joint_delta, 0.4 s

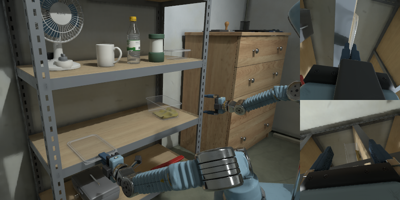R joints -27 51 3 85 -45 -28 -72, 661 222 510, 58 80 -12, -7 -10 -99, 94. L joints -7 -55 -91 121 -83 -35 99, 82 725 453, 70 71 0, 0 0 100, 6. Torso joints 24. Camera -692 465 942, 95 8 -29, 8 -100 0

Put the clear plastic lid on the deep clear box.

L502515520501522509500494
